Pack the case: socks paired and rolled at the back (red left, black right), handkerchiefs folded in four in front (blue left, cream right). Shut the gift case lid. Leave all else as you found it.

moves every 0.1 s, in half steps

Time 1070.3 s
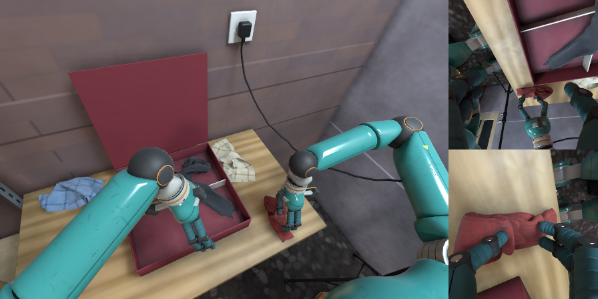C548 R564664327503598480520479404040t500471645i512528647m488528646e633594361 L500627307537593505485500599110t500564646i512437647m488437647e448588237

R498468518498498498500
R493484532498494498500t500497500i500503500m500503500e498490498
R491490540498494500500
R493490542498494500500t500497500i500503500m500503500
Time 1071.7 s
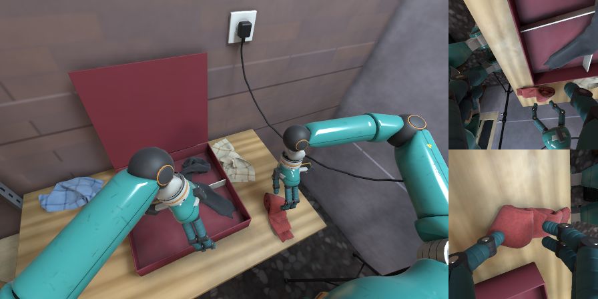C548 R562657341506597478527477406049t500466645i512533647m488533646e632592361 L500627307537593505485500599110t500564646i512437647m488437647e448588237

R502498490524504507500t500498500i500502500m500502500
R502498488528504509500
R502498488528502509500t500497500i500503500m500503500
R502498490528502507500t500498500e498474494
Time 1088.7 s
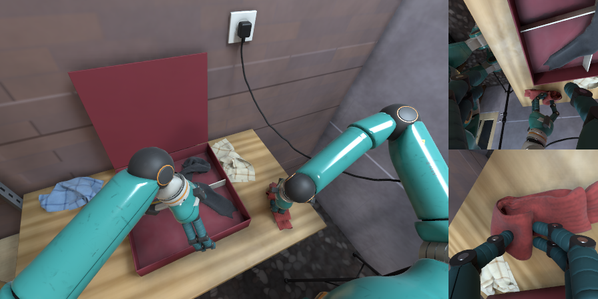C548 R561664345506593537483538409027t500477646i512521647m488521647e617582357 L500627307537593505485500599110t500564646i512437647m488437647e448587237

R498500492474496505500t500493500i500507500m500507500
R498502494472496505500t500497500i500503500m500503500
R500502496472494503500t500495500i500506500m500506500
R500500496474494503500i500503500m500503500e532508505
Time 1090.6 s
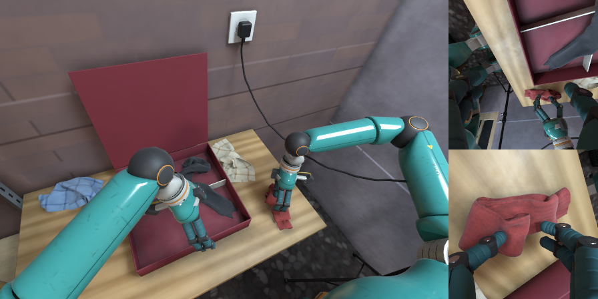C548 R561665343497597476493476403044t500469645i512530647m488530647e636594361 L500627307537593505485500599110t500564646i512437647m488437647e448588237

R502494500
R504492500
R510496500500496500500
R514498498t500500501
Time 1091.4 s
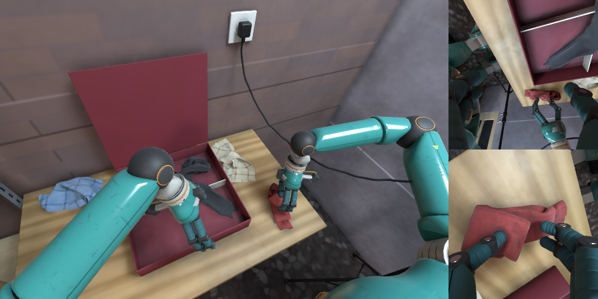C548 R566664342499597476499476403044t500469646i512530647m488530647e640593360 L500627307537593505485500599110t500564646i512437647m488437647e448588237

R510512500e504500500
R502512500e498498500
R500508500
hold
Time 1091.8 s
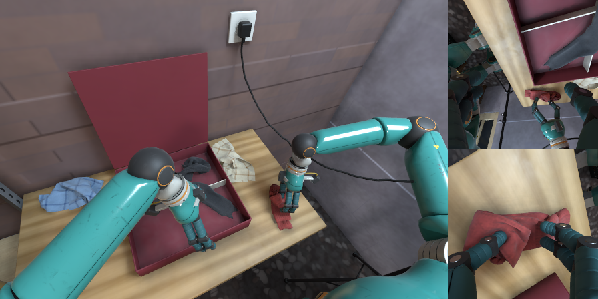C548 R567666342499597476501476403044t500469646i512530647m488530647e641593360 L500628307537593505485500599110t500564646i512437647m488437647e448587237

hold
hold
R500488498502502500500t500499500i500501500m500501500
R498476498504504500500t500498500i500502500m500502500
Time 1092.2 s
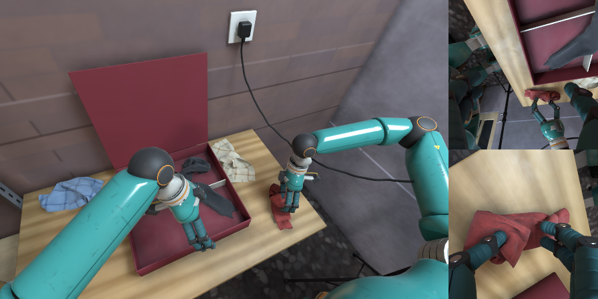C548 R567665342499597477501477403044t500469646i512530647m488530647e641593360 L500627307537593505485500599110t500564646i512437647m488437647e448587237

R498470498504506500500t500497500
R498472498504508500500t500496500i500503500m500503500
R498480512506514498500i500504500m500504500
R495490526508520498500t500497500i500504500m500504500
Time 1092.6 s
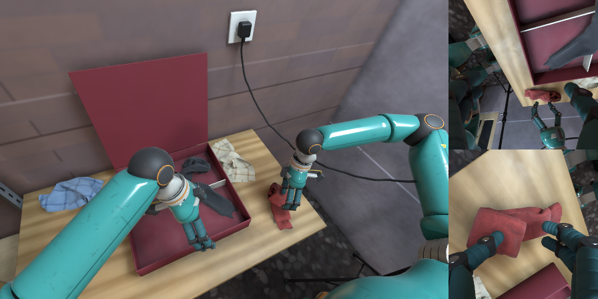C548 R567659342498598480496480402050t500466646i512532647m488532647e641590359 L500627307537593505485500599110t500564646i512437647m488437647e448587237

R495494534508522498500t500496500i500504500m500504500
R495494534508522498500i500504500m500504500
R495494532508522498500t500495500i500505500m500505500
R493498530508520498500e496488498
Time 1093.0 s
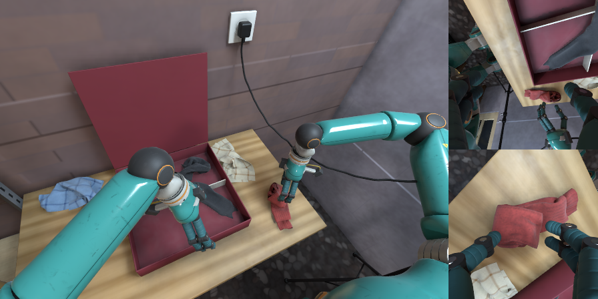C548 R566658350497599487477487404059t500461646i512538647m488538647e642589359 L500627307537593505485500599110t500564646i512437647m488437647e448587237

R498508520506514500500t500497500i500503500m500503500
R502520508502510500500t500497500i500503500m500503500
R504526502498508500500
R502524500498506502500
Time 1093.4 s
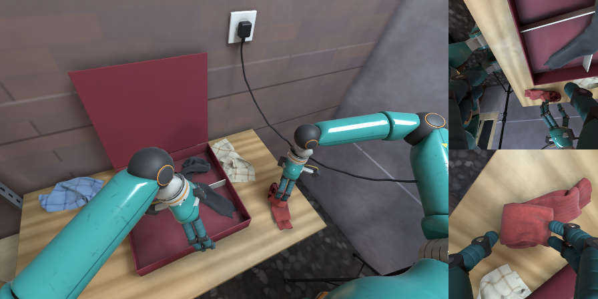C548 R566661353496599489469488406067t500457646i512541647m488541647e641589359 L500627307537593505485500599110t500564646i512437647m488437647e448587237

R500514500
hold
hold
R502512502
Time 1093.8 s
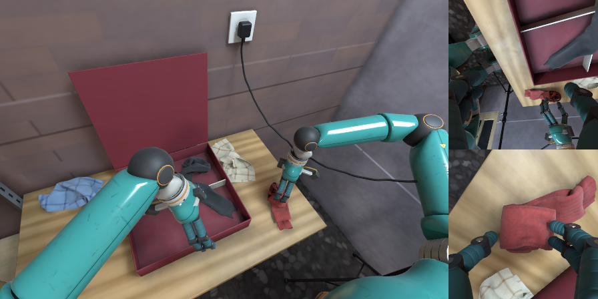C548 R566663353495599489468488406068t500457646i512542647m488541647e642590359 L500627307537593505485500599110t500564646i512437647m488437647e448587237

R502524504498500500500t500503500i500497500m500498500
R502530504496500500500m500497500
R500530502496500502500i500497500
R498518498498498502500t500505500i500495500m500495500
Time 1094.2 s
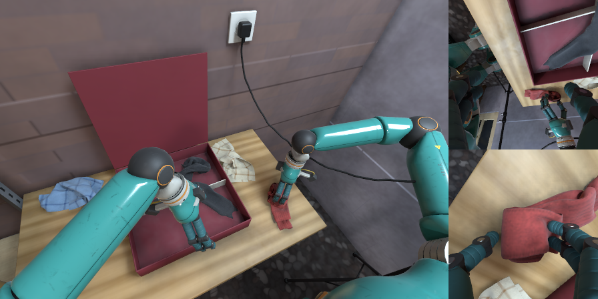C548 R566668354495599487468486406064t500459646i512540647m488540647e642593360 L500627307537593505485500599110t500564646i512437647m488437647e448587237

R498502496502496500500t500505500i500495500m500495500
R498498494508496496500t500505500i500495500m500495500
R498496494514496494500t500505500i500495500m500495500
R496494492518496494500t500505500i500495500m500495500
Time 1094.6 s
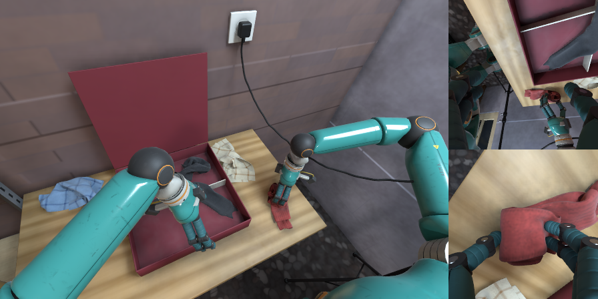C548 R565669353497600492470491405053t500465646i512535647m488535647e640592360 L500627307537593505485500599110t500564646i512437647m488437647e448587237

R496494492520496494500t500506500i500495500m500495500e480478498
R498494494522494494500i500495500m500495500e476476495
R498494494524494493500t500503499i500497499m500498499
R498494492526496493500t500507498i500495499m500495499
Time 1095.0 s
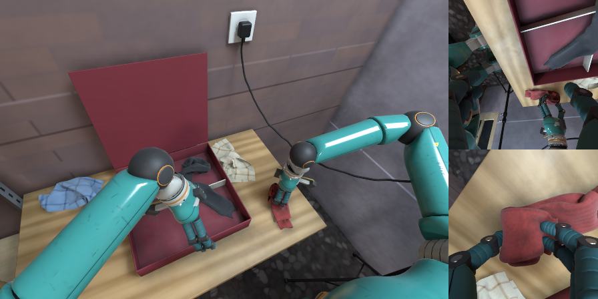C548 R565668352500600506474506404043t500470646i512530647m488530647e635588359 L500628307537593505485500599110t500564646i512437647m488437647e448588237

R496494492528496493500t500510498i500493499m500493499
R496496492528496493500
R494494492526494495500t500507499i500494499m500494499
R496494490526492495500t500506499i500494499m500494499
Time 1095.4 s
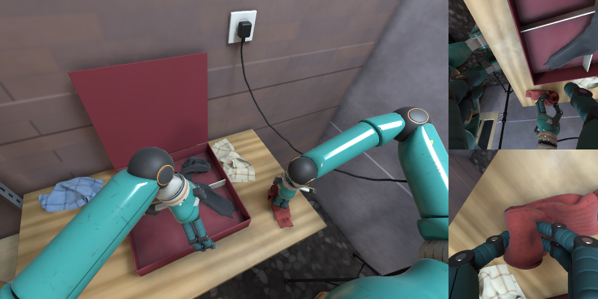C548 R564666350505596528478529407027t500480644i512523646m488523646e627585358 L500627307537593505485500599110t500564646i512437647m488437647e448587237

R496494490524494495500t500505499i500494499m500494499
R498496494516496496500
Rt500501500i500498500m500498500
Rt500500501
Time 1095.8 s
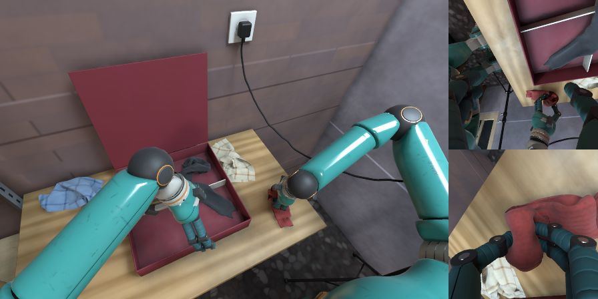C548 R564665349507591540482541410019t500483643i512518645m488519645e621583357 L500627307537593505485500599110t500564646i512437647m488437647e448587237

Rt500499501i500501501m500500501
Rt500499501m500500501
hold
R500502500
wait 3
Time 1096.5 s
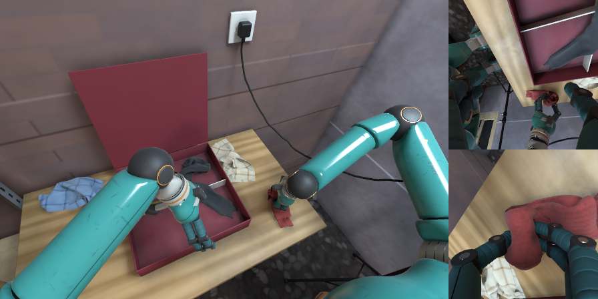C548 R564666349507591540482540410021t500481645i512520646m488520646e621583358 L500627307537593505485500599110t500564646i512437647m488437647e448587237

R500498498504500498500t500502500i500498500m500498500
R500494498508500498500t500506498i500495499m500495499
R500490496512498498500t500508497i500494498m500494498
R500490496516496496500i500494498m500494498
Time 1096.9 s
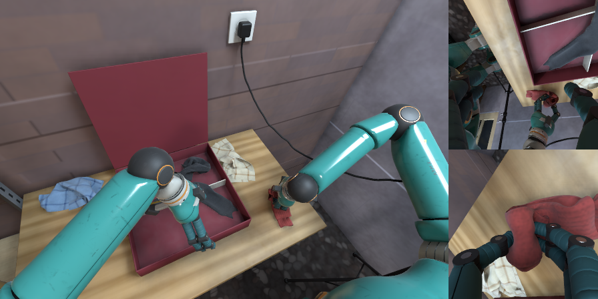C548 R564664349507589545483545412015t500485644i512516645m488517646e619582357 L500627307537593505485500599110t500564646i512437647m488437647e448587237

R500488494518494496500m500495499
R500488494520492496500t500504499i500497500
R500490490524492497500
R500492486526492499500i500497500
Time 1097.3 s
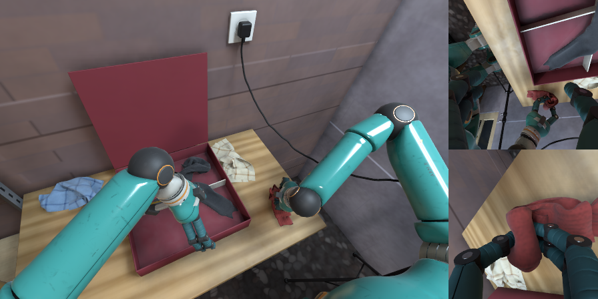C548 R564662348507581558489559420011t500487643i512514645m488515646e612580355 L500627307537593505485500599110t500564646i512437647m488437647e448587237

R498492484526492499500t500505499m500496499e444490479
R498494482526490497500i500497499
R501500472520486498500i500497499m500495499
R503508466510482498500t500505498i500496499
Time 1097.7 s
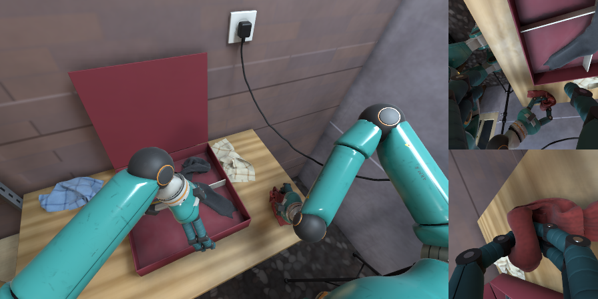C548 R564661343502569572496572431010t500487644i512513645m488514646e601579351 L500627307537593505485500599110t500564646i512437647m488437647e448587237

R503512468494482500500
R503516474482484500500
R502510486486490500500t500504499i500498500m500497499
Rt500503499i500499500
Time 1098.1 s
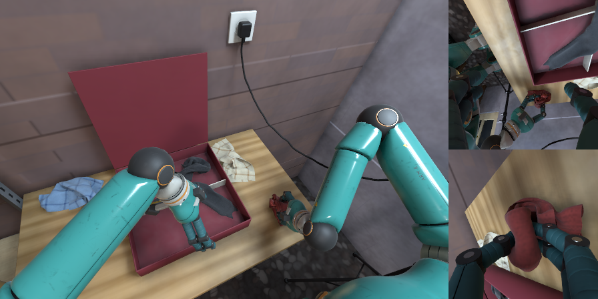C548 R564663338494574567504568426009t500487644i512513645m488514646e602580351 L500627307537593505485500599110t500564646i512437647m488437647e448587237

Rm500498500
Rt500502500i500499500
Rt500501500i500500501m500499500
Rt500501500
Ri500499500
hold
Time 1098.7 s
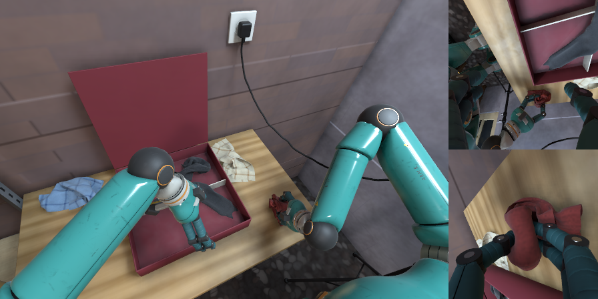C548 R564663338494574567504567426011t500486645i512514647m488515646e602580352 L500627307537593505485500599110t500564646i512437647m488437647e448587237

R502500498498500500500t500501500
R502502494492498498500t500499500i500501500m500499500
R502502488484496498500t500497500i500503500m500502500
R502502484482496498500t500491500i500508500m500508500
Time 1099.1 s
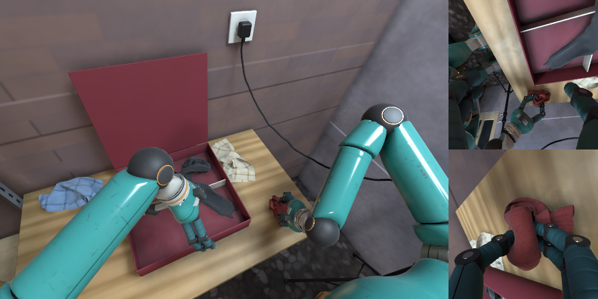C548 R564664336494579561506561421016t500483646i512516647m488516647e605580352 L500627307537593505485500599110t500564646i512437647m488437647e448587237

R502502484482496500500t500496500i500503500m500503500
R504498484478496498500t500489500i500509500m500510500
R504496482474494497500t500496500i500504500m500503500
R504496482472494497500t500491500i500510500m500509500
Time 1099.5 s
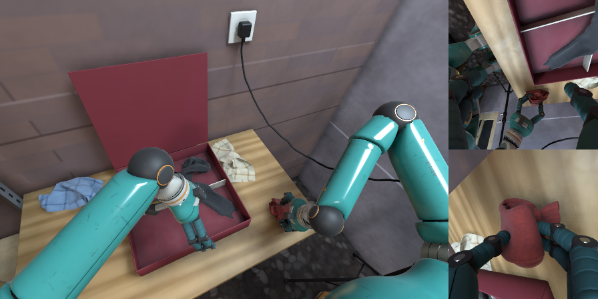C548 R565664332494587549510549413032t500474646i512523647m488524647e612579355 L500627307537593505485500599110t500564646i512437647m488437647e448587237

R506496482472496497500t500498500i500504500m500503500
R506496484474496495500t500494500i500507500m500507500
R504496486478496496500t500497500i500503500m500503500
R504498488478496498500t500496500i500505500m500505500
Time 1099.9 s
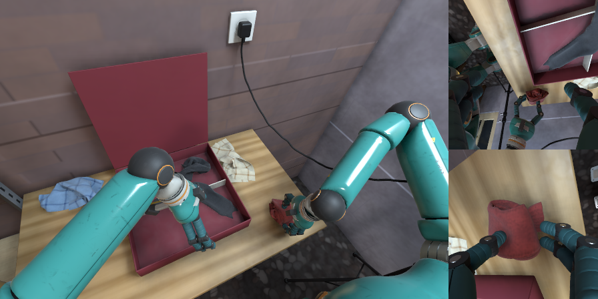C548 R566663328495595529514530406045t500468646i512530647m488530647e621579356 L500627307537593505485500599110t500564646i512437647m488437647e448587237

R504498488478494498500t500497500
R504498488478494496500t500497500i500503500m500503500
R504496486480496496500i500502500m500502500
R504496488480496496500t500498500i500502500m500502500
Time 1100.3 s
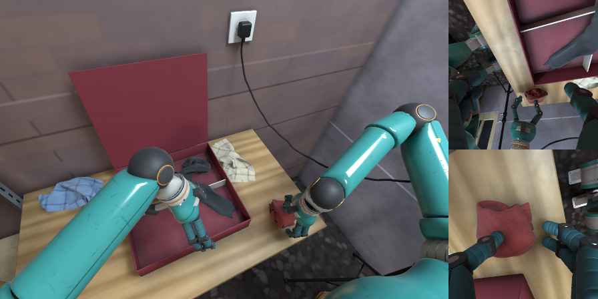C548 R567662325497599513519514403051t500466646i512533647m488533647e627581357 L500627307537593505485500599110t500564646i512437647m488437647e448587237

R504498490478496496500e522504500
R504498492478498496500
R504498490480498496500
R502498490480496496500
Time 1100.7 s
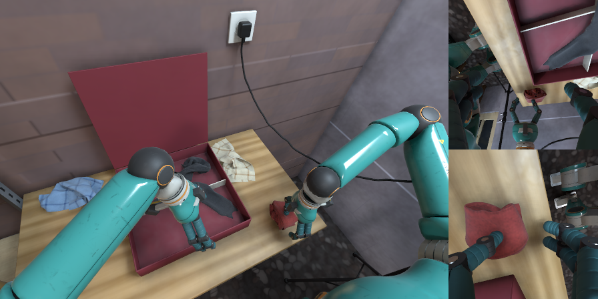C548 R568662322500600498521498402053t500465646i512534647m488534647e631582358 L500627307537593506485500599110t500564646i512437647m488437647e448588237

R502498492480496496500
R502498496486498498500
hold
hold
hold
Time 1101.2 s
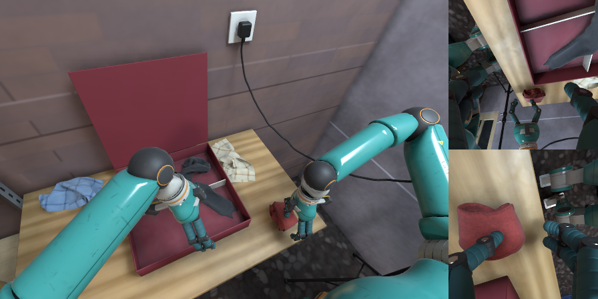C548 R569662321502599489523489403053t500465646i512534647m488534647e633585358 L500627307537593505485500599110t500564646i512437647m488437647e448588237

R498500506
R498500514
R498500516
R498500516
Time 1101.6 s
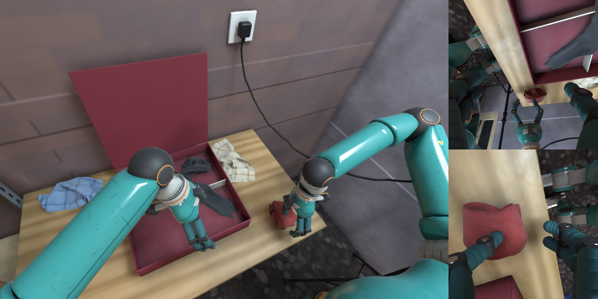C548 R568661324501599489522489403053t500465646i512534647m488534647e634585359 L500627307537593505485500599110t500564646i512437647m488437647e448588237

R498500516500502500500
R496498518
R496498520502502500500
R496498520502502500500
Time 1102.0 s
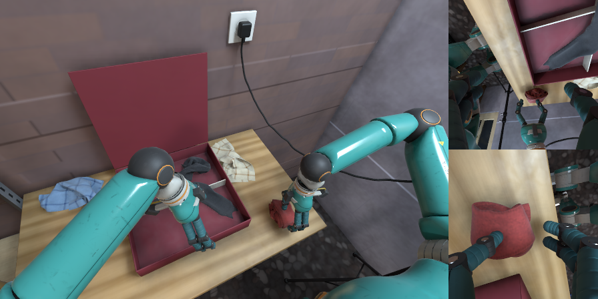C548 R567661328501599490521490403053t500465646i512534647m488534647e635586359 L500627307537593505485500599110t500564646i512437647m488437647e448588237

R496500518500502500500
R496500518500502500500
R496500518500502500500e500498500
R496500516500502500500e500494498
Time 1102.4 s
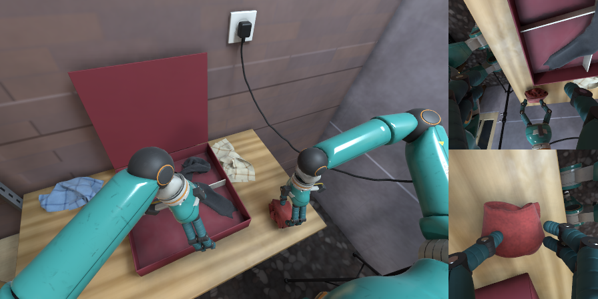C548 R567661331501599490520490402053t500465646i512534647m488534647e635586359 L500627307537593505485500599110t500564646i512437647m488437647e448587237

R498500510500502500500
hold
hold
hold
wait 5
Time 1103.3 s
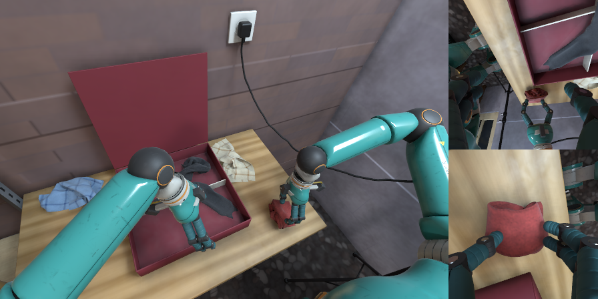C548 R566661333501599490519490402053t500465646i512534647m488534647e635585359 L500627307537593505485500599110t500564646i512437647m488437647e448588237

R500502500500502500500
R506502508498510500500t500491500i500509500m500509500
R512504514496516500500t500496500i500504500m500504500
R508512510496512500500t500490500i500511500m500511500
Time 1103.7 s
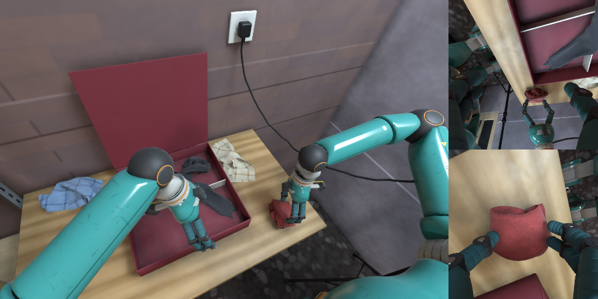C548 R567662334500599488512488401063t500459646i512539647m488539647e638586359 L500627307537593505485500599110t500564646i512437647m488437647e448588237

R504520504t500497500i500504500m500504500
R500522502498500500500t500489500i500511500m500511500
R500522502498500500500t500485500i500515500m500515500
R498520502
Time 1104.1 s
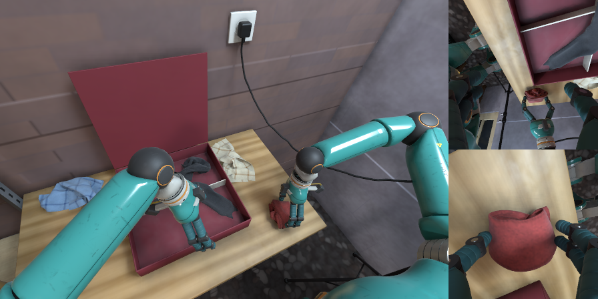C548 R568667335500599486510486401090t500446646i512553647m488553647e638589359 L500627307537593505485500599110t500564646i512437647m488437647e448588237

R498518502i500508499
R500510500
hold
R500500500
hold
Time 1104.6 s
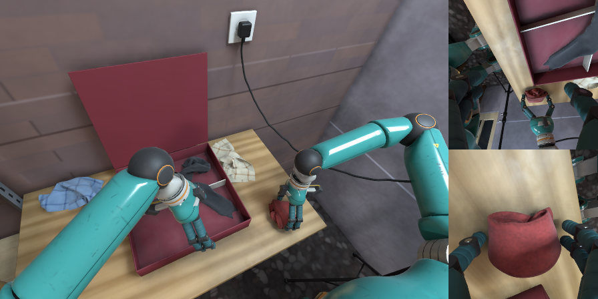C548 R568668335500599486510486401100t500441646i512558646m488558647e637590360 L500627307537593505485500599110t500564646i512437647m488437647e448588237

Rt500506499i500495500m500497499
R498500504498500500500m500490499
R498498508496500500500t500509500i500491500m500489500
R498498510494500500500t500509500i500487500m500488500
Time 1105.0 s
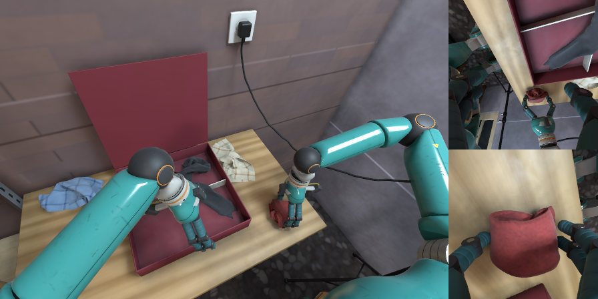C548 R567668336500599484510484402084t500449645i512551646m488549646e638591360 L500627307537593505485500599110t500564646i512437647m488437647e448588237

R500498510i500487500m500487500
R500498512498500498500t500505500i500488500m500488500
R500498510t500505500i500488500m500488500
Rt500506500i500488500m500489500
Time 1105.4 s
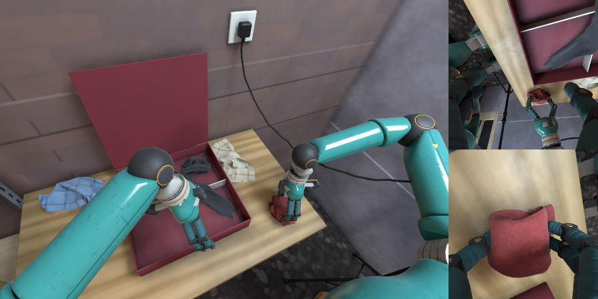C548 R567668338501598483510483402064t500455645i512538646m488536647e638591360 L500627307537593505485500599110t500564646i512437647m488437647e448588237

R500500502t500508500i500494500m500495500
Rt500512500i500495500m500495500
Rt500508500i500499500m500499500
Rt500502500i500496500m500495500
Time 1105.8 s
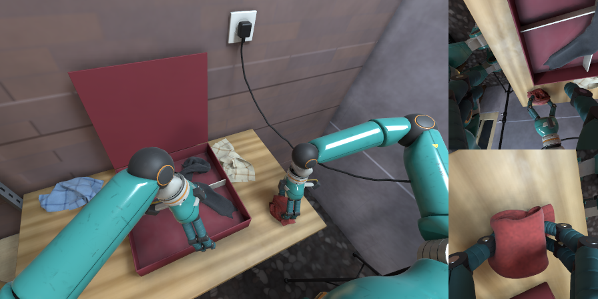C548 R567668338501599483510483402046t500467646i512530647m488530647e638591360 L500627307537593505485500599110t500564646i512437647m488437647e448588237

Rt500504499i500492499m500491499
Rt500507498i500490498m500490498
Rt500508498i500491498m500492498
Rt500506499i500494499m500494499
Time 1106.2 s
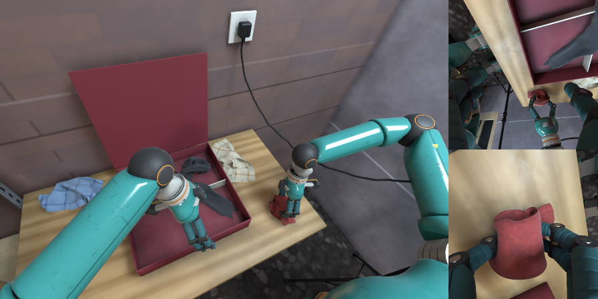C548 R567668338501599483510483402031t500473644i512521645m488520645e638591360 L500627307537593505485500599110t500564646i512437647m488437647e448588237

Rt500503500
Rt500501501i500498501m500498501
hold
Rt500500501
Rm500498500
R498498502504500502500t500499500i500501500m500500501
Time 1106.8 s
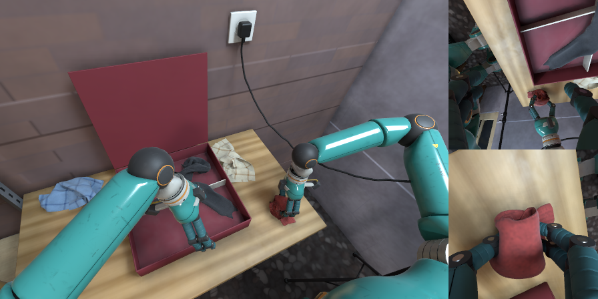C548 R567668338501599483510483402028t500474645i512519646m488518646e638591360 L500627307537593505485500599110t500564646i512437647m488437647e448588237

R498494508514500502500t500496500i500507501m500507501
R498490510522500502500t500495500i500511501m500511500e496474494
R500490510524500503500t500487501i500519501m500520500
R500490508524500503500t500496500i500508500m500509500
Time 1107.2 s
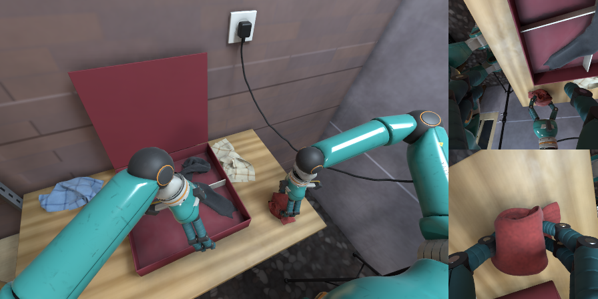C548 R567666341499600499510499401051t500465646i512533647m488533647e637587359 L500627307537593505485500599110t500564646i512437647m488437647e448588237

R498488508526500503500t500490500i500512500m500512500
R498486506528500503500t500496500i500505500m500505500
R498486506528502503500t500488500i500513500m500512500
R498486506526502503500t500495500i500506500m500506500
